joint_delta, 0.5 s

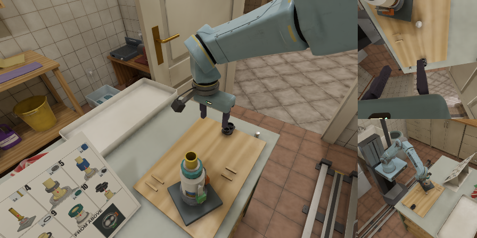R joints -13 38 -28 84 -2 74 52, 624 -42 238, 0 0 -100, 100 -3 0, 58. Torso joints 555. Camera 411 306 603, 50 -54 -68, -79 -61 -9

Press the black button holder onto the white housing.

R586553519488535450431500
